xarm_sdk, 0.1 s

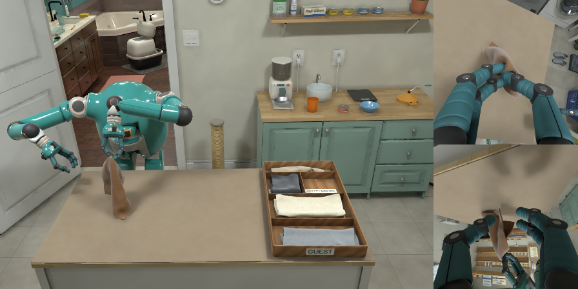R 487 -176 929, 18 68 -71, -97 26 0, 33, tips 0 -26 145, 12 24 146, -12 25 147. L 564 51 1020, 57 -4 -82, 20 -96 19, 0, tips 0 3 141, 12 -10 147, -12 -2 143. Base. Camera 2015 549 1878, -87 -3 -48, -2 100 -3
right.set_servo_cartesian([487.2, -176.0, 928.7, -179.7, 44.7, -104.6])
right.set_gripper_position(223)
right.move_thumb(0.0, -25.6, 145.2)
right.move_index(11.5, 24.2, 146.4)
right.move_middle(-11.5, 25.0, 147.0)
left.set_servo_cartesian([563.8, 50.8, 1019.6, 166.9, -32.7, 19.1])
left.set_gripper_position(0)
left.move_thumb(0.0, 2.6, 141.5)
left.move_index(11.5, -9.7, 146.5)
left.move_middle(-11.5, -1.8, 143.1)
base.move(0.0, 0.0, 0.0)

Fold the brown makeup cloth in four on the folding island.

right.set_servo_cartesian([487.0, -175.8, 954.3, -179.1, 44.7, -104.2])
right.set_gripper_position(221)
right.move_thumb(0.0, -25.7, 145.1)
right.move_index(11.5, 23.5, 146.4)
right.move_middle(-11.5, 24.9, 147.1)
left.set_servo_cartesian([562.9, 50.7, 1045.7, 166.7, -33.3, 19.2])
left.move_thumb(0.0, -11.1, 133.8)
left.move_index(11.5, 9.5, 137.3)
left.move_middle(-11.5, 8.1, 138.0)
base.move(0.0, -0.1, 0.0)
